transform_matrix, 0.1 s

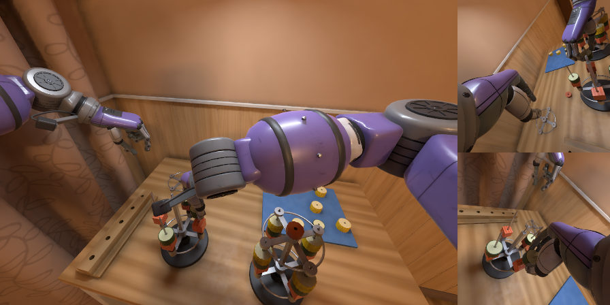R 376 78 189, 0 0 -100, 88 47 0, 29, tips 15 25 124, 23 69 125, 6 68 125, -10 43 56. L 524 261 261, 13 -10 -99, -36 92 -14, 10, tips 15 -29 124, 15 -65 125, 7 -43 74, -10 -40 66. Base. Camera 115 0 533, 82 0 -57, 0 -100 0
right matrix: -0.467 0.884 -0.003 0.376 0.884 0.467 -0.002 0.078 0.000 -0.003 -1.000 0.189; gripper: 0.029; thumb: 0.015 0.025 0.124; index: 0.023 0.069 0.125; middle: 0.006 0.068 0.125; ring: -0.010 0.043 0.056
left matrix: -0.924 -0.361 0.131 0.524 -0.374 0.922 -0.098 0.261 -0.085 -0.140 -0.987 0.261; gripper: 0.010; thumb: 0.015 -0.029 0.124; index: 0.015 -0.065 0.125; middle: 0.007 -0.043 0.074; ring: -0.010 -0.040 0.066
base: 0.000 0.000 0.000

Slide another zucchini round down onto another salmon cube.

right matrix: -0.467 0.884 -0.002 0.376 0.884 0.467 -0.002 0.078 -0.001 -0.003 -1.000 0.184; gripper: 0.014; thumb: 0.015 0.034 0.122; index: 0.023 0.064 0.124; middle: 0.006 0.064 0.123
left matrix: -0.924 -0.360 0.131 0.524 -0.374 0.922 -0.098 0.261 -0.085 -0.140 -0.987 0.261; thumb: 0.015 -0.029 0.125; middle: 0.006 -0.043 0.074
